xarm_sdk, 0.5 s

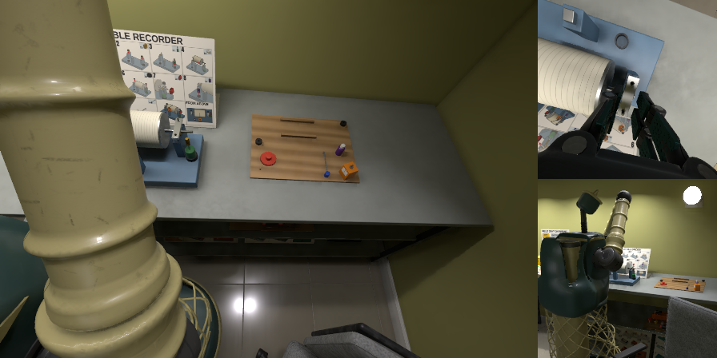R 528 250 180, 0 0 -100, -29 96 0, 25. Base. Camera 156 -325 752, 51 4 -86, 27 -96 11
arm.set_servo_cartesian([528.5, 250.4, 179.9, -179.9, 0.2, -163.4])
arm.set_gripper_position(193)
base.move(0.0, 0.0, 0.0)

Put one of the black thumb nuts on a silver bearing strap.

arm.set_servo_cartesian([569.8, 179.8, 245.0, -179.9, 0.2, -163.4])
